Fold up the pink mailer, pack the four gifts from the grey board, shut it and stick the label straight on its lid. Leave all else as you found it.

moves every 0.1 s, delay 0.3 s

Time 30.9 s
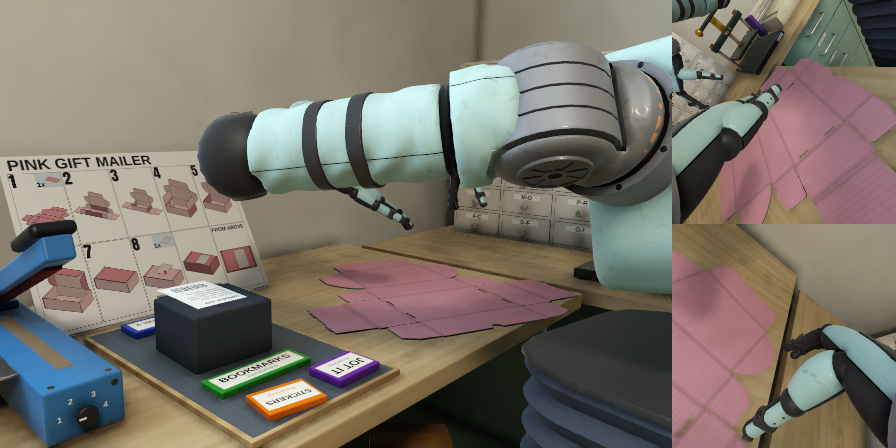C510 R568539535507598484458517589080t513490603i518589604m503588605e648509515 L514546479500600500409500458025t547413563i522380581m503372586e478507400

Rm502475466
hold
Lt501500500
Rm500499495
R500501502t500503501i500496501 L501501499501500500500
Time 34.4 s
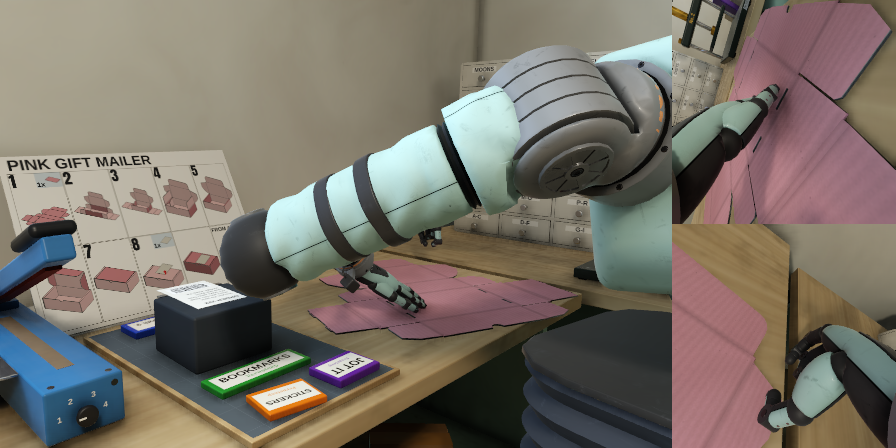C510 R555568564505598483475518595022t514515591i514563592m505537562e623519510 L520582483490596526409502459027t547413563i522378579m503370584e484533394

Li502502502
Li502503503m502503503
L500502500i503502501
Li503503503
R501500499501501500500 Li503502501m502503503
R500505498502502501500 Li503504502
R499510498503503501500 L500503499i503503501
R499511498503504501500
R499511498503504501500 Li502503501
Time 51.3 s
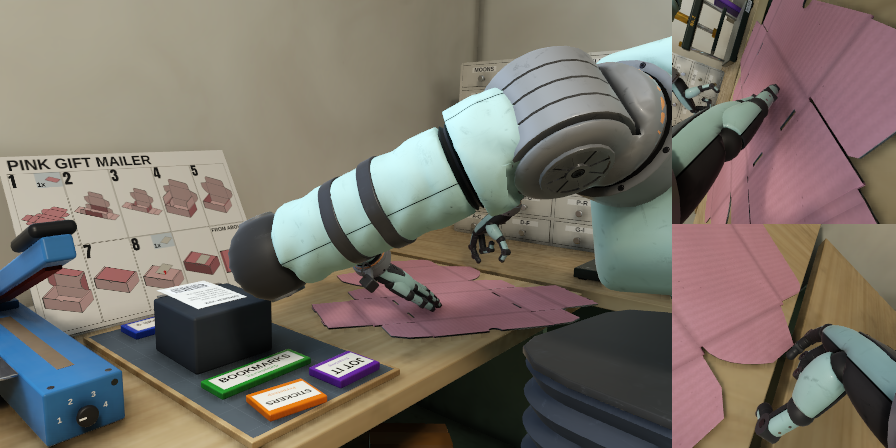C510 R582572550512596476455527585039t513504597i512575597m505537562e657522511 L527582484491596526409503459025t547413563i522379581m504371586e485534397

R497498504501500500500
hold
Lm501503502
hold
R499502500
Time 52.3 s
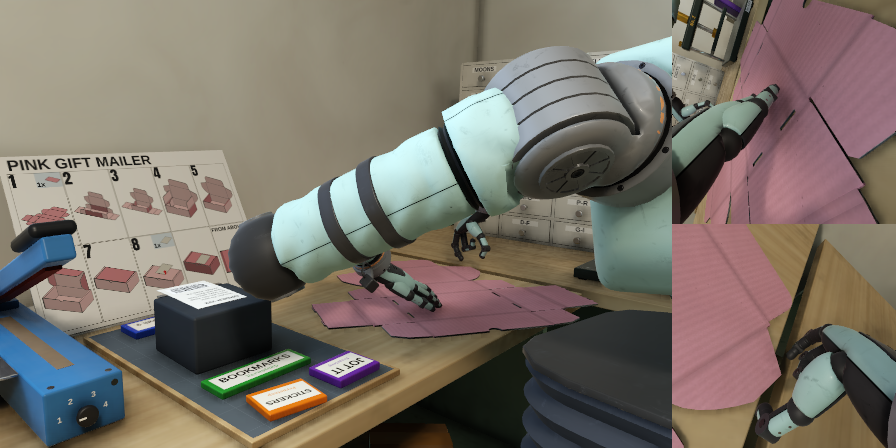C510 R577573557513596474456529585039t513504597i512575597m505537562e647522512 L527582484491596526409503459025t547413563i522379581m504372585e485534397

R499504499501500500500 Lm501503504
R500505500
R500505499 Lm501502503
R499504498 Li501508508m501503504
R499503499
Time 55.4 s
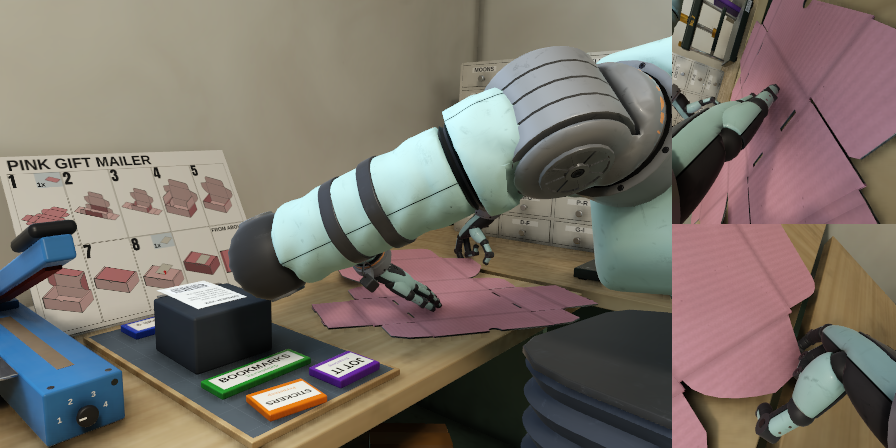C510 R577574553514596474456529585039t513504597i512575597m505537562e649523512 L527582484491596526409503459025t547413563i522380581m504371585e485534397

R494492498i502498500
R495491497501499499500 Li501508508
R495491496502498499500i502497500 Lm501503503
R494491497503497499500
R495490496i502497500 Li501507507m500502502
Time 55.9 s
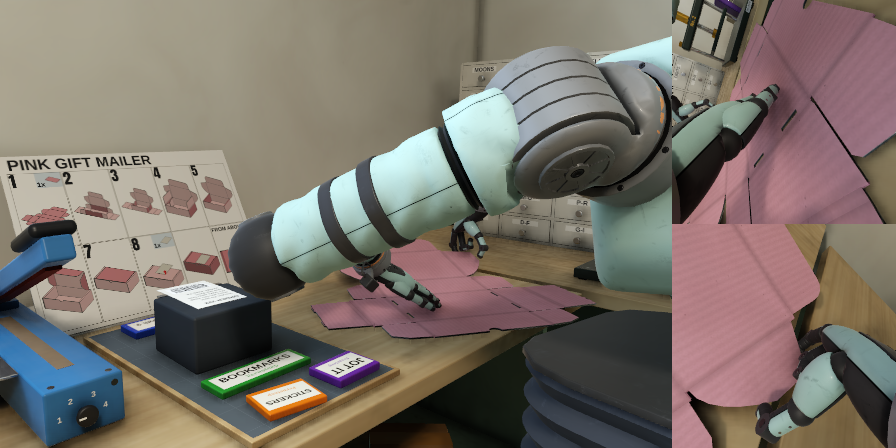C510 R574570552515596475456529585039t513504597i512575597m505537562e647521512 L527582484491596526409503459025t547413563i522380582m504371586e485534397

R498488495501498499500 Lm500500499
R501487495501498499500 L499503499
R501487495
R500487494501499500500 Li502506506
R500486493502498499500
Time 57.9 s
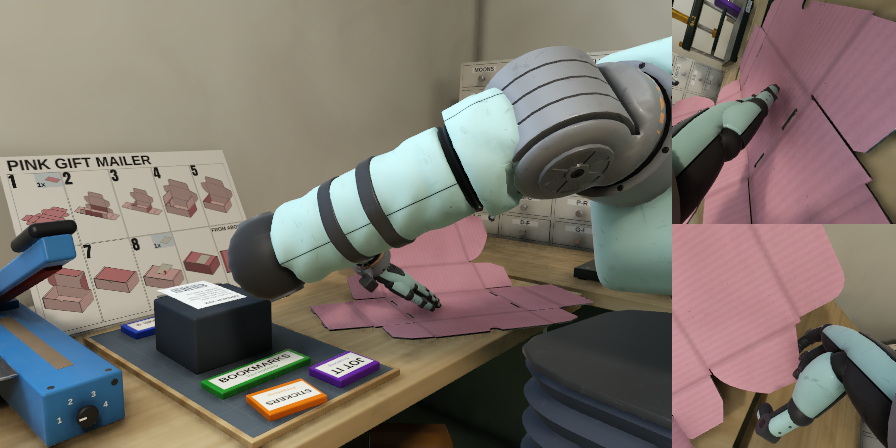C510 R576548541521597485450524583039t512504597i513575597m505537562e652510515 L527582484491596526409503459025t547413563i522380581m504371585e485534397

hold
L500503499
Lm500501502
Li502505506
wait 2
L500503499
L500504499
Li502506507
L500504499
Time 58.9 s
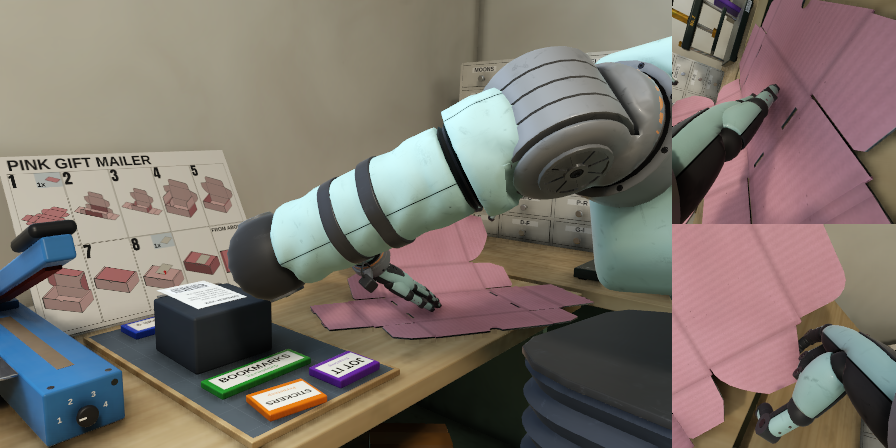C510 R576548541521597485450524583039t512504597i513575597m505537562e652510515 L527582484491596526409503459026t547413563i523379581m504371585e485534397

L500505500i502506507
Li502508508
Li502509509
hold
Ri500499501 Li502507507
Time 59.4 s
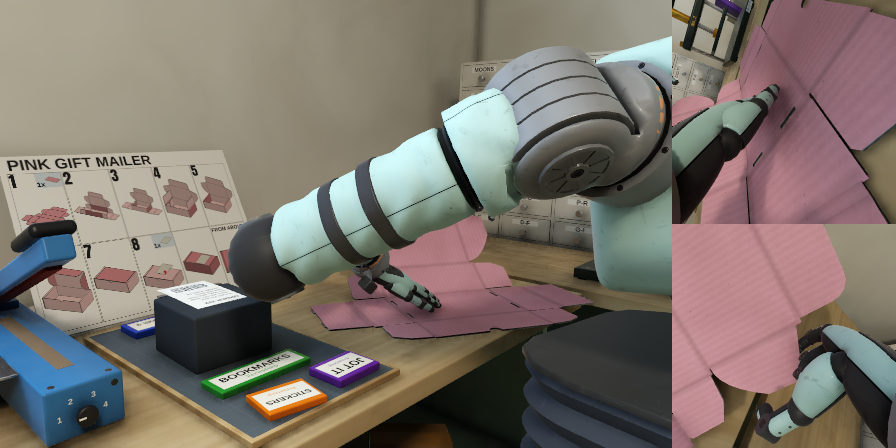C510 R576548541521597485450524583039t512504597i513575597m505537562e652510515 L527582484492596526409504459026t547413563i522379581m503370585e485534396

hold
Li502507506m501502502
Ri500498500 Li502507507
Lm501503503
R502494496501499500500 L500504499i503508508
R503487492502497499500
R504482487502496499500i500498499 Lm501503504
R504481482502497499500i501498499 L500505499
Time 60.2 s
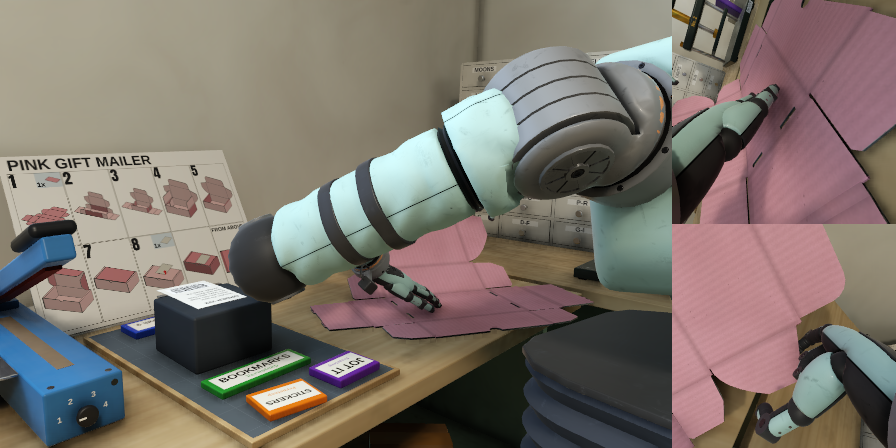C510 R576548541521597486449523583039t513504597i512575598m505537562e652509515 L527583484492596526409504459026t547413563i522379580m503370585e485534396

R505483479503498499500 Li503508509
R507486477503498499500
R507488475502498499500 Li503509509m501504504
R506489475501498499500 Li503509509
R507491475501498499500 L500505500m501503503
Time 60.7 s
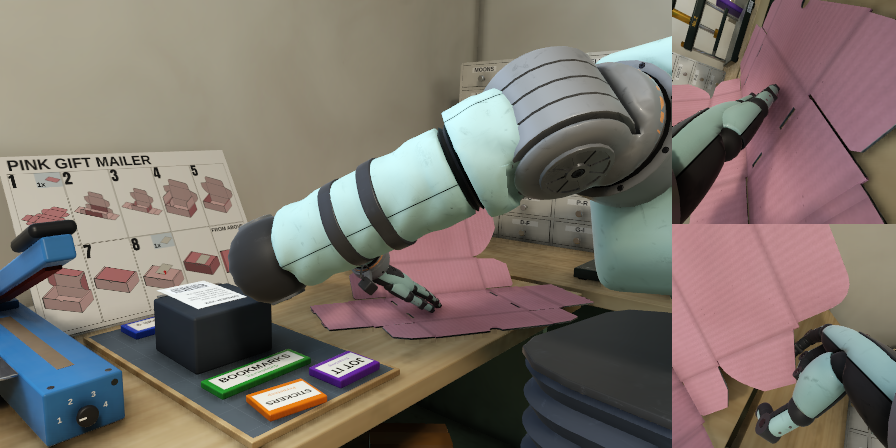C510 R579539531523597492445520581039t512504597i513574597m505537562e656503515 L527583484492596527409504459026t547413563i522379580m503370585e486534396

R507492475502498499500i500499500 Lm501503503
R507494476502499498500
R506496476502499498500 Li503509509
R507498477502498499500 Lm501503504
R508500478501498499500i501499500
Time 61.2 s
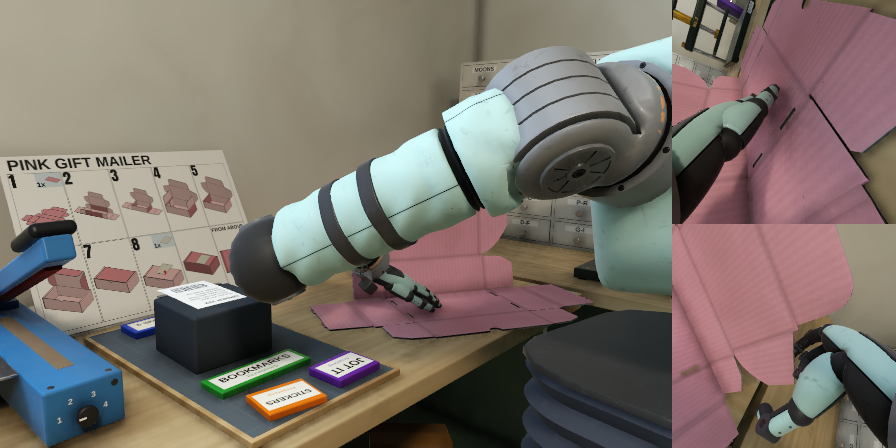C510 R583535517525597497443517580039t512504597i513574597m505537562e659497515 L527583484493596527409504459025t547413563i522379581m503371585e486535396

R507501478501499499500
R506502479501499499500
R505501486501499499500 Lm502503503
R502500494
Li504510509
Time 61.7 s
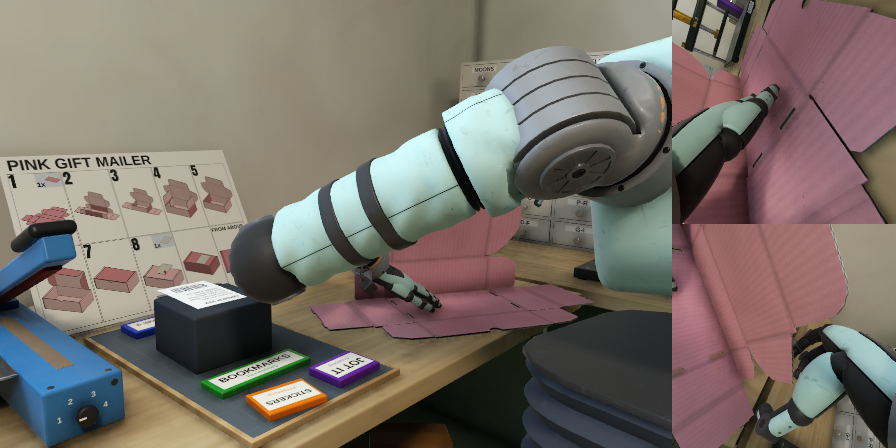C510 R587536505527596502441515580039t512504597i513575597m505537562e659493515 L527583484493596527409504459025t547413563i522379581m503371585e486535396

Lm502504504
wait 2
Li503510510
Li503511510
hold
Li503510510
Li503510510m501503503
R498497506499500501500i499499501
R495495517498501501500
R493495524498502501500 Lm501503504
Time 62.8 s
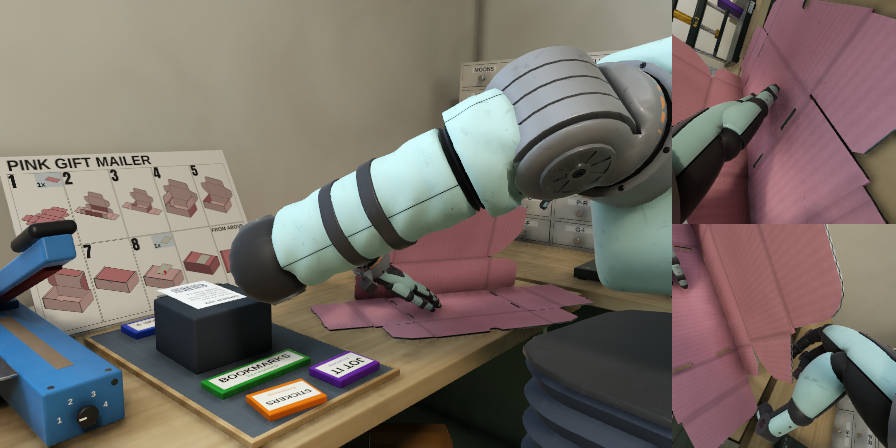C510 R588536504527596502441515579039t512504597i513575597m505537562e658493515 L527582484493596527409505459025t547413563i523380581m504372586e486535396

R492496525498501501500i500499500e498510501 Lm501504504
R491498525498501501500e497512501 Lm501503504
R492501525498502501500e496511500
R493502525498502501500
R493504526498501501500i501500499 Li503510509m501503503
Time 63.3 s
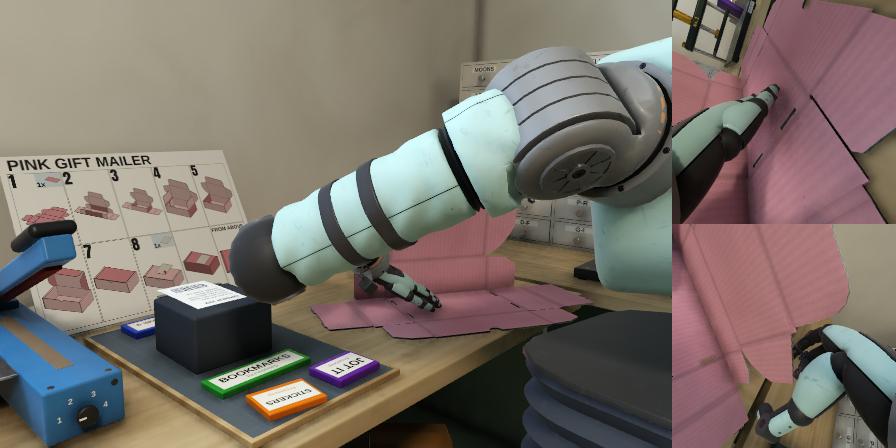C510 R584535515526597498442517580039t512504597i512574598m505537562e658496515 L527582484493596527409505459025t547413563i522379581m504371586e485535396

R495503520499501501500 L499505499
Lm501503503
R500499501
Lm501503503
hold
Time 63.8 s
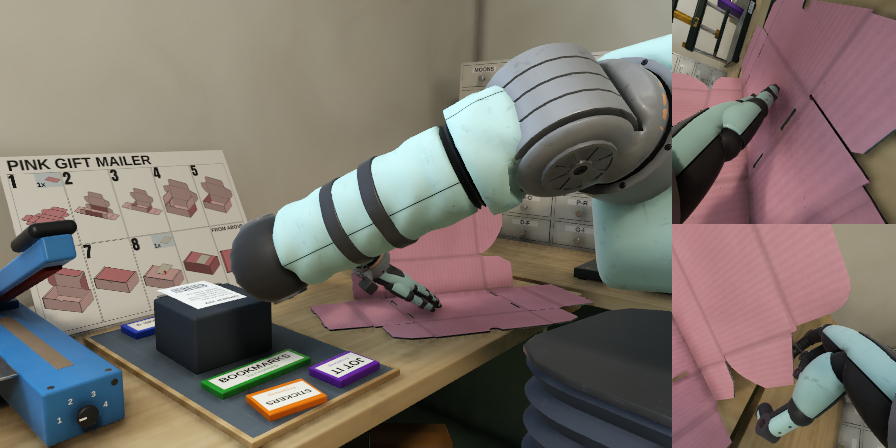C510 R580536527525597493445520581039t513504597i513575597m505537562e657500515 L527582484493596527409505459025t547413563i523380581m504371586e486534396

hold
R504496489500497498500i500499500
R508493477499494496500 Lm501502502
R508493472499493494500
R508495471499492493500
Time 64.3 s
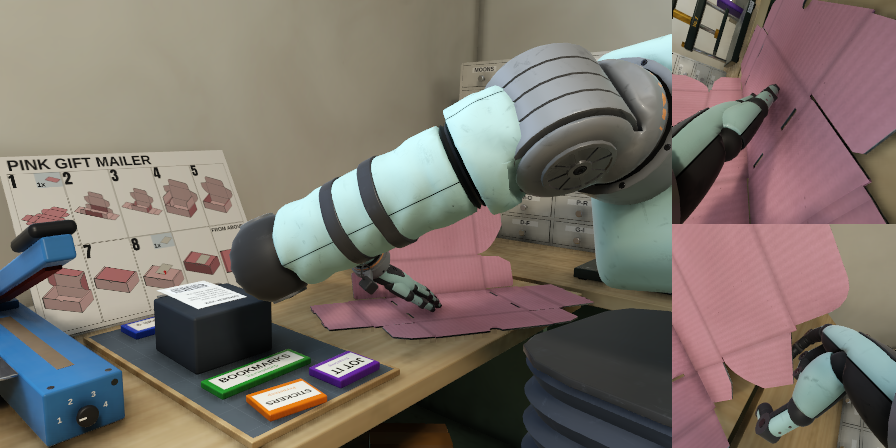C510 R581536525526596494443520580039t513504597i513575597m505537562e657499515 L527582484492596527409504459025t547413563i523380581m504372586e486534396

R510498469499491493500 Lm501502503
R511500469499491493500
R510502472499492493500i500499501e495497501
R508504475499492493500 Lm501502502
R507505476499492494500
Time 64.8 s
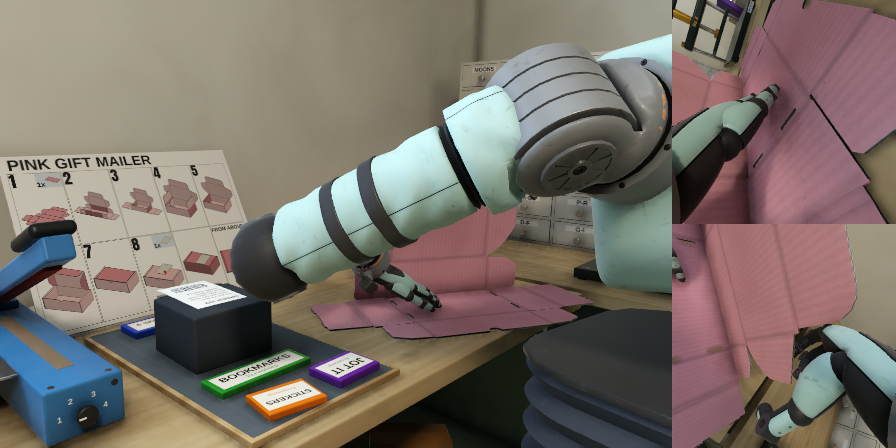C510 R587534509537593498434528570039t512504597i513575597m505537562e658493515 L527582484492596527409504459025t547413563i523380581m504371586e486534396

R508505476500493494500
R508506477500493495500
R508508479499493495500i501498500
R507510482500494495500
R505510484500494496500
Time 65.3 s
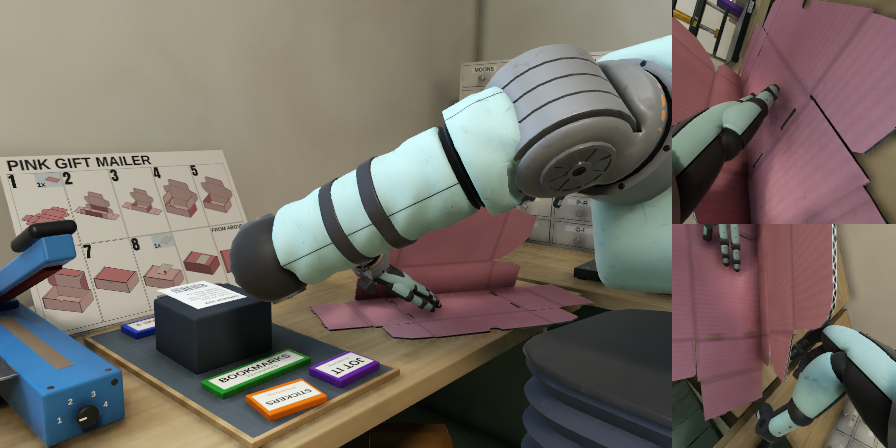C510 R592537496547588505428535560039t512504597i512575598m505537562e654491515 L527582484492596527409504459025t547413563i523380581m504371585e486534396

R502505490500496497500 Li503510510
R501501496
Lm500503503
Li503510510
Ri501498499
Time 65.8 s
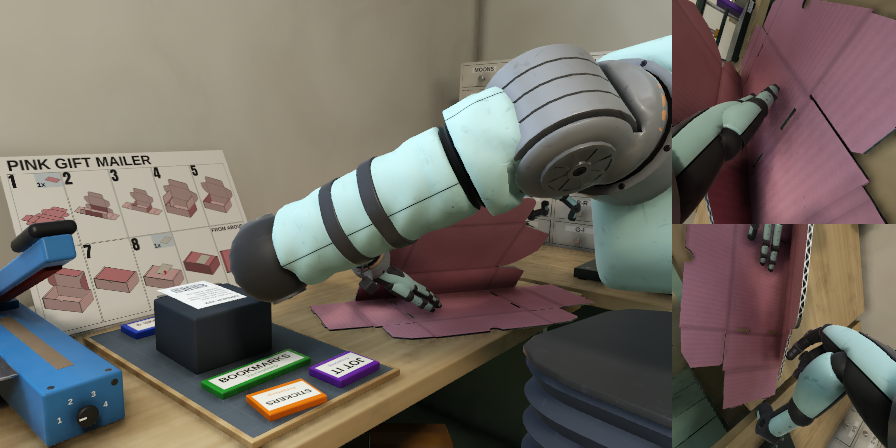C510 R594541489552585510426539554039t513504597i513575598m505537562e650492516 L527582484492596527409504459025t547413563i523379581m504371585e486534396

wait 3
Li503509509
Ri500499500
Lm501502503
hold
R500498501i500500501
R498493507499503502500 Lm501502502
R495487514499507505500e509501499
R492486519500508506500 L500505500
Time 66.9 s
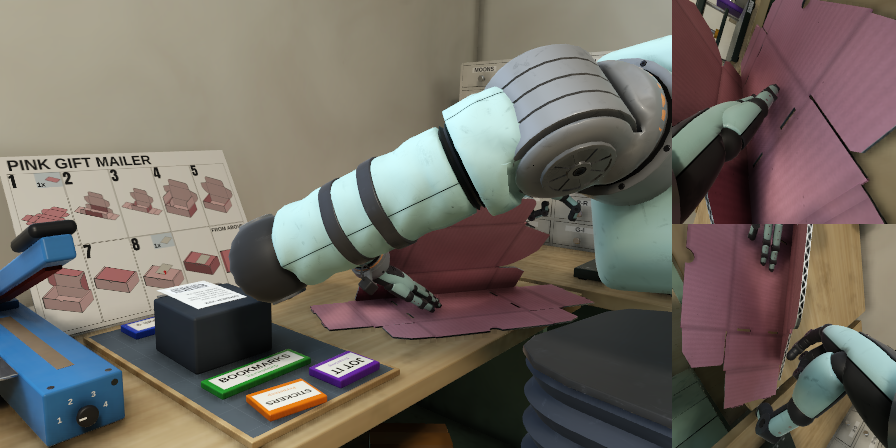C510 R594541490552585509426539554039t512504597i512574597m505537562e650492516 L527582484492596527409504459026t547413563i522379581m503371585e486534396

R491487523500508506500i501500500 Lm501503503
R491488525500508506500
R491491525500508506500
R491494526500508506500
R491496527500508506500
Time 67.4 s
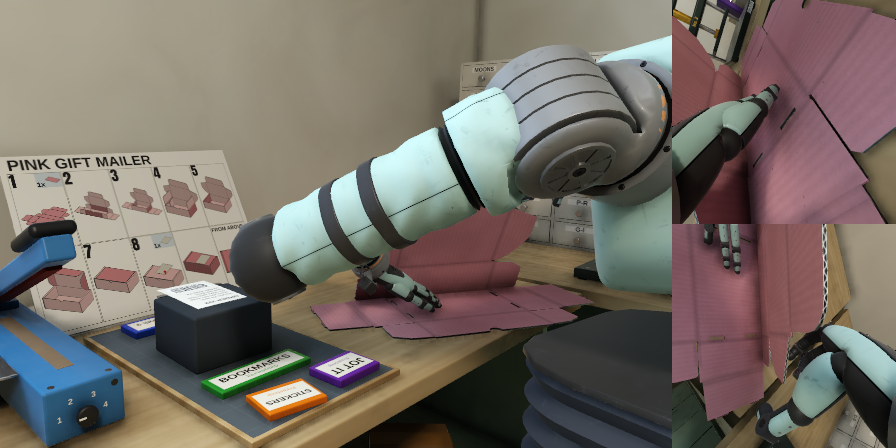C510 R589535500543590501431533564039t512504597i513574598m505537562e655491515 L527582484492596527409504459025t547413563i522379581m504371585e486534396

R491498528501508506500e502512500 Li504509509
R491500528502508507500e501514500
R493502525502507506500i499500500e500512500 Li504510509
R495504520501506504500 Lm501503503
R495504518501505504500
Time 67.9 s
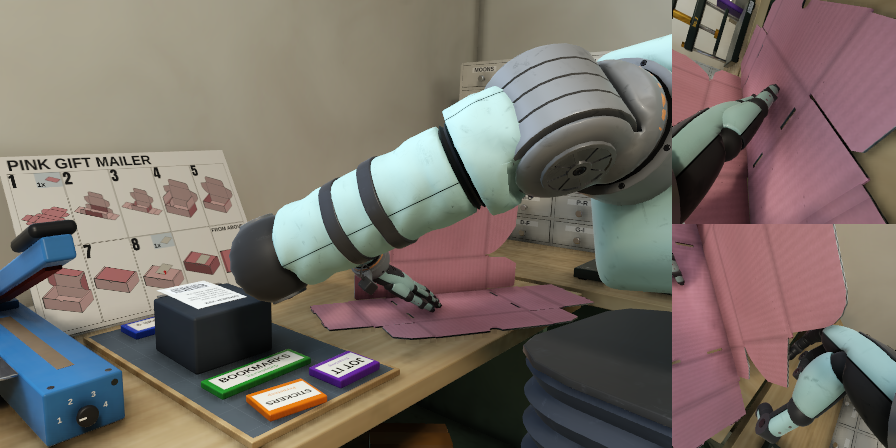C510 R584533516532595495438525575039t513504597i513574598m505537562e657495515 L527582484492596527409504459025t547413563i523379581m504371585e486534396

R495503516501504504500 Lm501503503
R497501509 Lm501503504
R499500502501501501500
hold
hold
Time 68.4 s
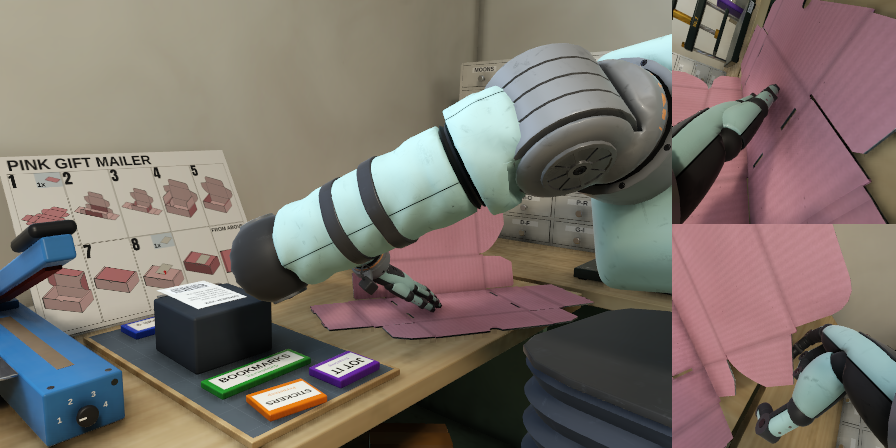C510 R581536525526596493444521580039t513504597i512574597m505537562e657499515 L527582484493596527409504459025t547413563i523380581m504371586e486534396

R513494506t500503497i500498497 L499499501498501505500i503509509m501503503
R525491511t500505494i500495494 L500494503497502505500m501502502
R527495507 L501495506497504504500i502509508m501502502
R523500502t500504497i500501501 L501497508497506503500i501507506m499500500
R521502499t500504499i500502502 L502498510497506503500m499498498
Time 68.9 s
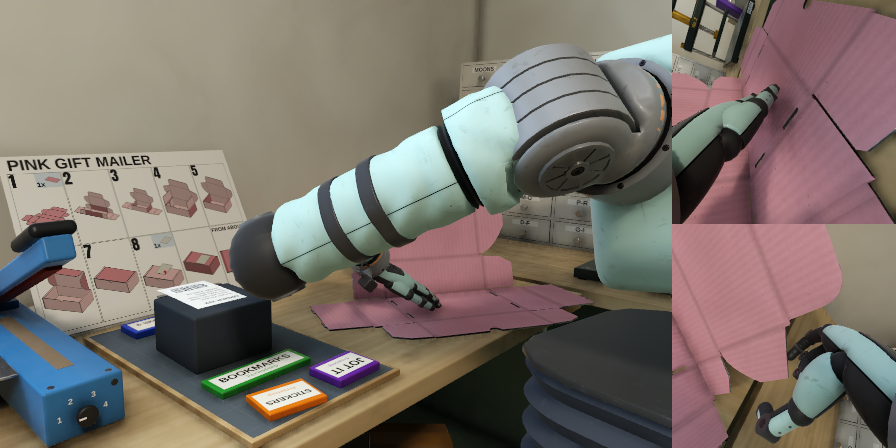C510 R586534528525597494444520580035t513506594i512572595m505537562e663498514 L527581485491596525408502460023t547413563i525382584m505373588e486533398

R519505496500499500500t500505500i501495499m500500499 L503498512497506502500i498505504
R512512487502495502500t500501499i500498497m501500500 L503499511497507502500i497504504
R504518479503490503500t501502499i501496497 L503499510497507502500i497503503
R501521475504488504500i500498499m500500501e512517494 L504499511497506502500i498501502
R501522475505487504500t501507499i501494498m500500499 L503499512498506502500i498501501
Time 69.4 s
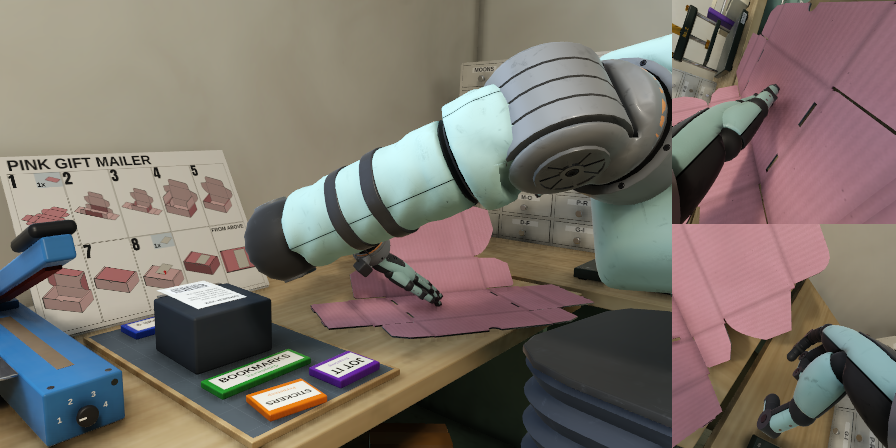C510 R596537526524597496441518579027t513512591i513568592m505537562e675497509 L528580490493597522404499472022t547413563i526386587m504372586e489530407

R502522475505487504500t500501500i500498500m499500500 L503499511498507501500i498501501
R503522475504488505500t500503500i501496499m500500499 L503498510497506501500i497499499
R504523475504488505500t500497501i500501501m500500501 L503498510497506502500i497499499
R503521476504488504500 L503497510498506502500i497498498
R501512484502493502500 L502497505499504501500i498497498
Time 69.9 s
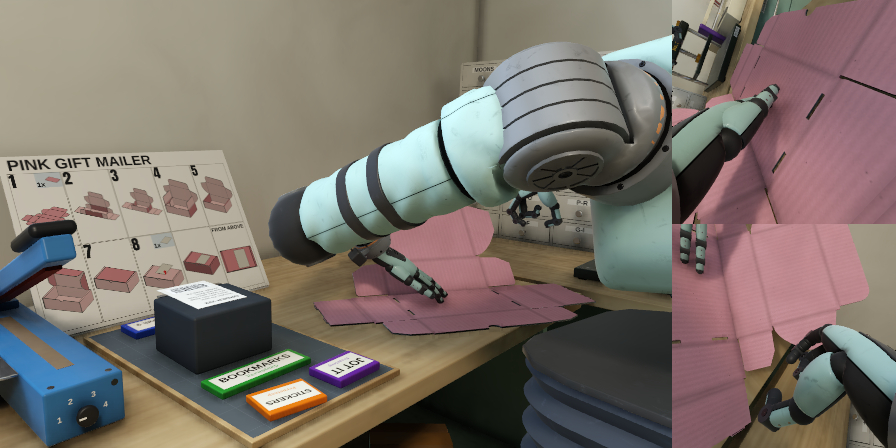C510 R597550513515598510423506563022t513516590i513564591m505537562e683505505 L530579497495598517401498485022t547413563i524386587m504371586e495528417

Rt500499500 L500498501i500495495
Li501496496
Li502499498
Li501500500
R500499500500499500500 B500501498
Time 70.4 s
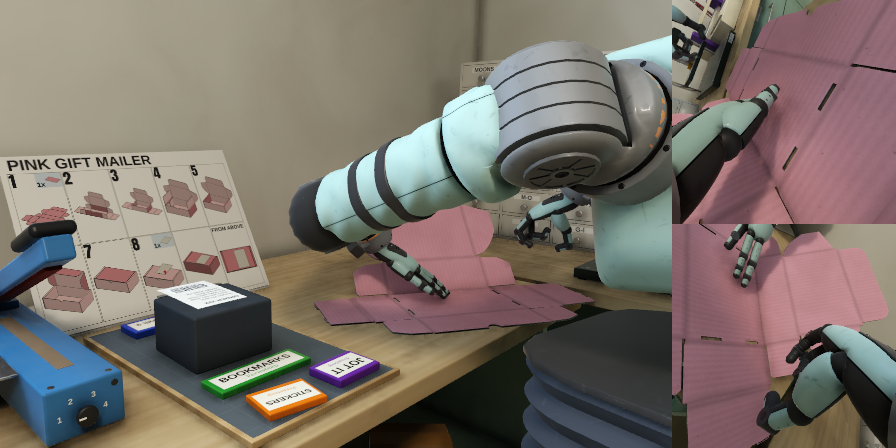C510 R598556507510598515416501554025t514514591i514565591m505537563e686509502 L531579500495599515400496492024t547413563i521381583m504371586e499527422

R498499501 L498499498500499500500i500501500 B499502496
R496498502500499500500 L496499498500498500500 B498504493
R494498503500498500500 L495498498501498500500 B497505490
R493498504500497500500 L494498498501497500500i501496495 B497507488
R492498505501497500500 L493498498500497500500 B496508486
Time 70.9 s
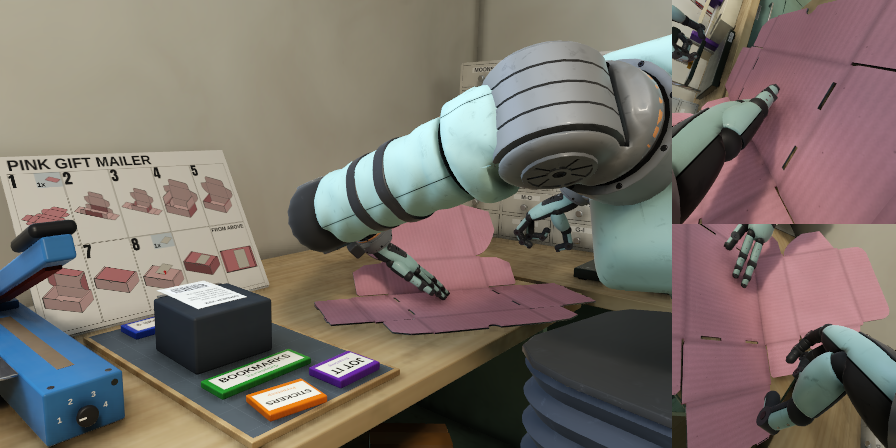C510 R598556507510598514416501554025t514514591i514565591m505537563e687509501 L531579500494599515400496491023t547413563i522384586m504371586e498527422

R490499506501497500500 L492499499500497500500 B495509483
R490499507500496500500 L491499499500496500500i500497496 B495510481
R490498508500496501500 L490498498500496500500 B495511480
R489498508500496501500 L490498498500496500500 B495512479
R488498508501496500500 L490498499500496500500 B495512478
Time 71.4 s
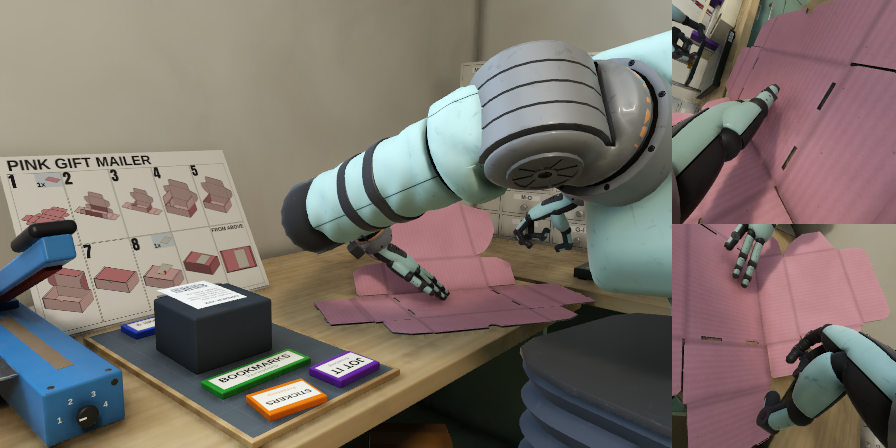C510 R598557507510598514416501554025t514514591i513565591m505537563e688511493 L531579500494599515400496491024t547413563i522382585m504371586e496527423

R488498509501496500500 L489499499500496500500 B494512478
R489498509500496500500 L490499498500496500500 B494512478
R489499508500496500500 L491498498501496500500 B494512478
R489499508500496500500 L491499499500496500500 B495512479
R490498507500496500500 L491499499500496500500 B495511481
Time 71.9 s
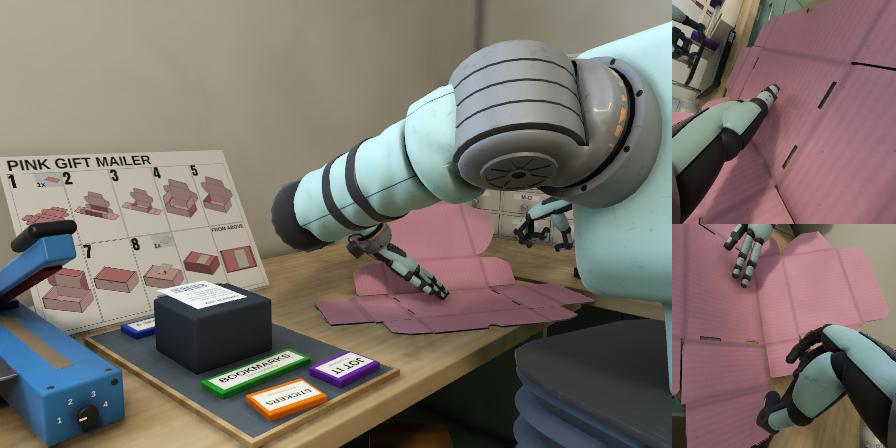C510 R598556507510598514416501554025t514514591i514565591m505537563e688514483 L531579500495599515400496492024t547413563i522382585m504371586e493526424

R491498507501496500500 L491499499500496500500 B495509483
R492499506501497500500 L492498498500497500500 B496508484
R494499505500498501500 L495498499500498500500 B497508486
R495498504500498501500 L496499500500498500500i500501500 B497506489
R495498503501498500500 L496498499500498500500i500498497 B498504492
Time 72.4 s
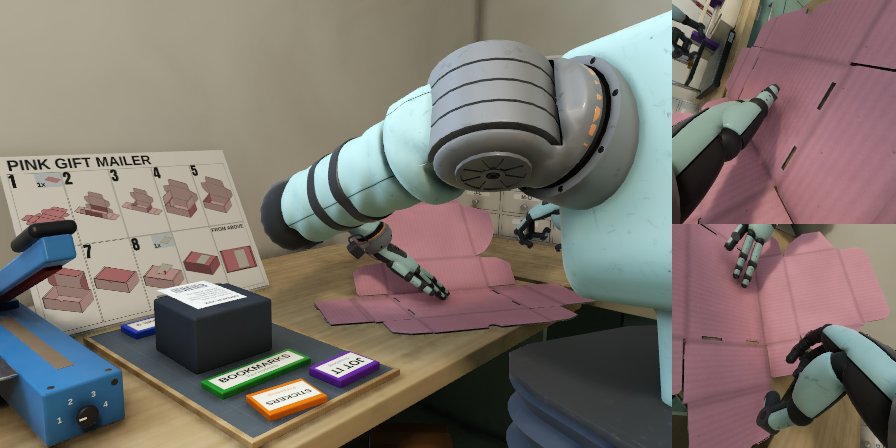C510 R598556507511598514416501554025t514514591i513565591m505537563e686516474 L531579500495599515400496492024t547413563i522382585m504371586e490526425

R497498501 L498498499 B499503495
L499499499 B499502497
R500499500
hold
L500498499
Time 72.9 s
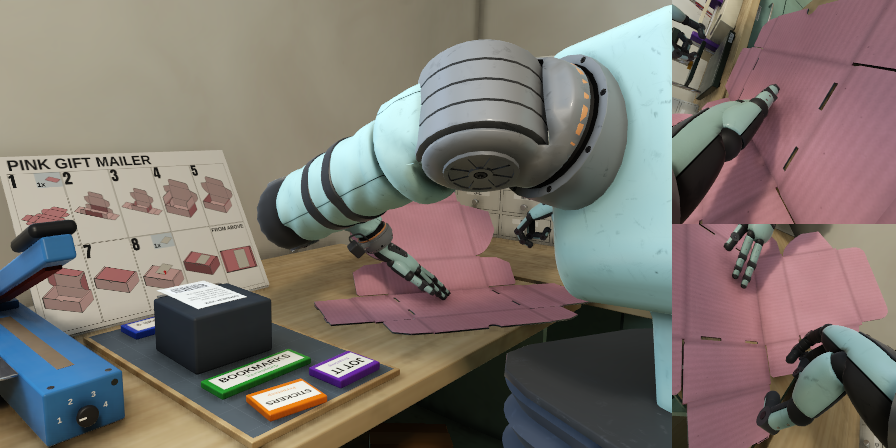C510 R598556507510598515416500555025t514514591i513565591m505537563e686517471 L531579500495599515400496492023t547413563i522382585m504371586e489526425

hold
hold
L500500498
L500505498
L500508499
L499508499i501498497m500499499
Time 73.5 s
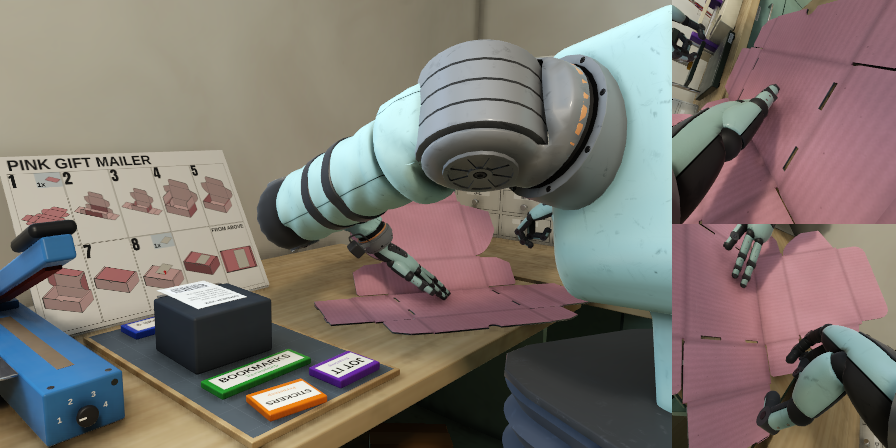C510 R598556507510598515416500555025t514514591i513565591m505537563e686517471 L531579500495599515400496492024t547413563i522382585m504371586e489527425

L500507499i501499498
Li501499499
L501505499i501503502m501501501
L501505499i502501500
L501505499i502502501m501503503
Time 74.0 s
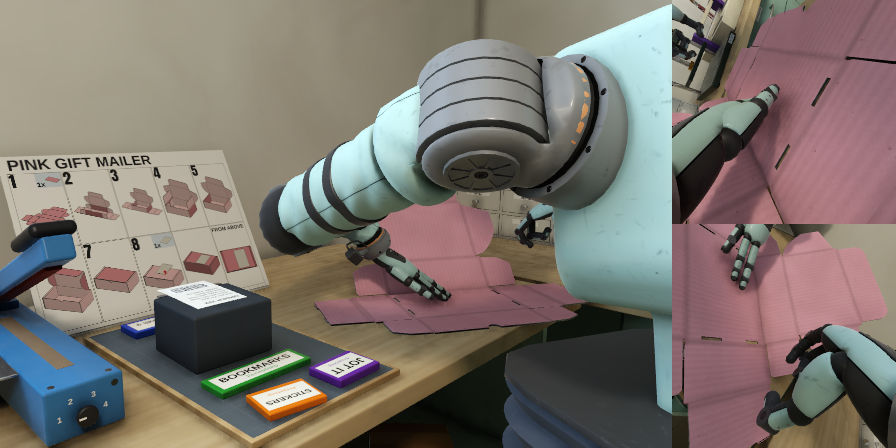C510 R598556506510598515416500555025t514514591i514565591m505537563e686517471 L531582500497599515400498492027t547413563i521378580m503368582e490528425

Li502501501m501504504
L500505498m501505505
Li502502502m501507508
L501505499i503503503m501508510
Li503504504m501509511
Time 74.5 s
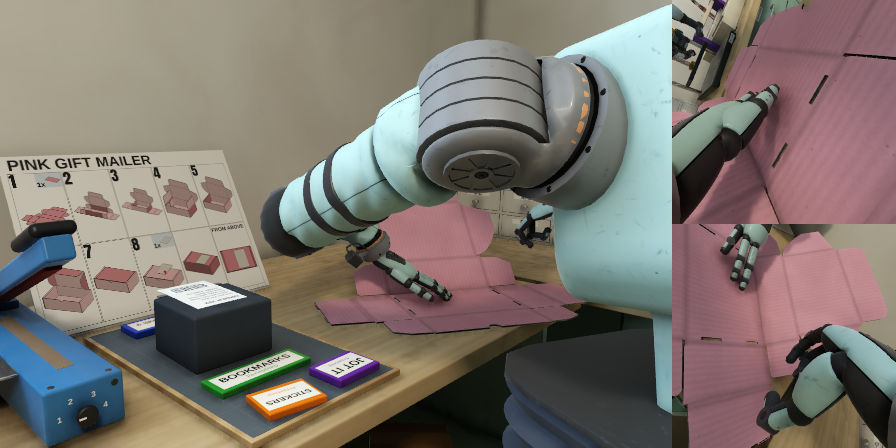C510 R598556506510598515416500555025t514514591i513565591m505537563e686517471 L531583500498599516400499492029t547413563i522376577m503367580e490529425

Li503504505
Li503504505m501509511
Li503504506m501509511
R499501496501501501500 Li503505506m501510511
R495508484502502505500 L500506498m501509510
R491514473504503509500 L500507498m501510511
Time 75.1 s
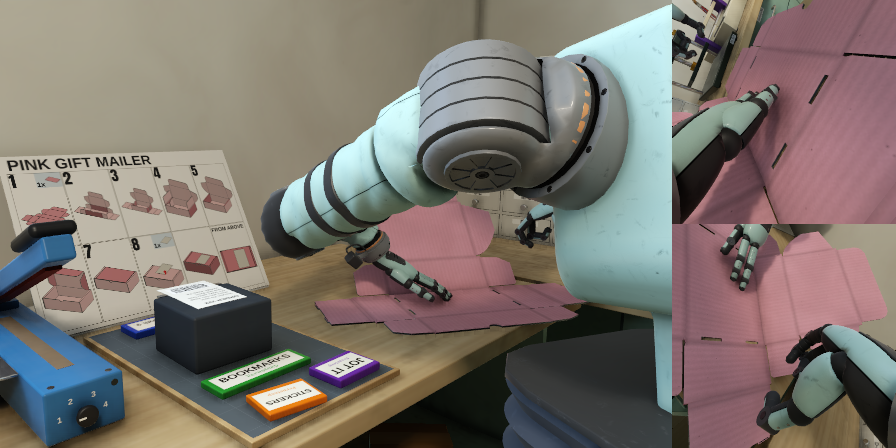C510 R598556506510598515416500555025t514514591i514565591m505537563e686517471 L531583500499599516400500492028t547413563i522377578m503368581e490529425

R490516468505504511500 Li502505506
R490517467505505511500
R490517467504505511500 Li503506507m502511512
R490515467505504511500
R490515468506505511500 Li503506507m502512513
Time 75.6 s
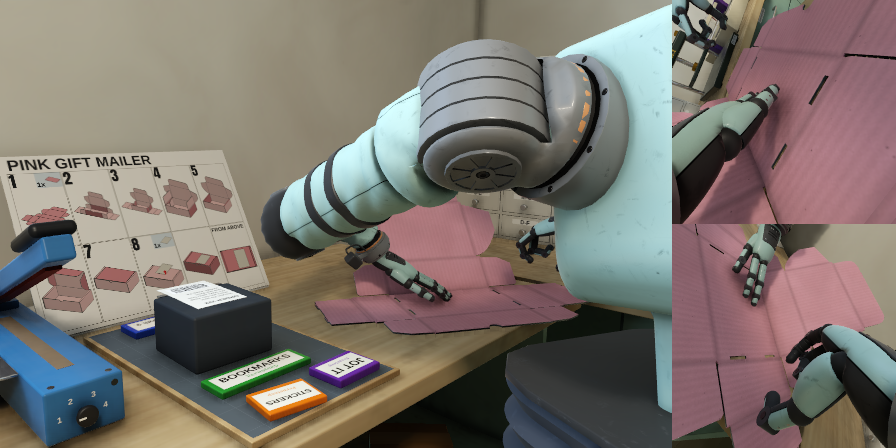C510 R594564493496597522422483560025t514514591i513565591m505537563e688529464 L532583500500599516400501492027t547413563i522378579m503368582e490529424

R490515470507507511500 Li503506507m502513513
R490515472508507511500 Li503507508m502514514
R492513476507506509500 Li503507508
R496506486504504505500 Li503507508m502514514
R498501496502501502500 Li503507508m502514514
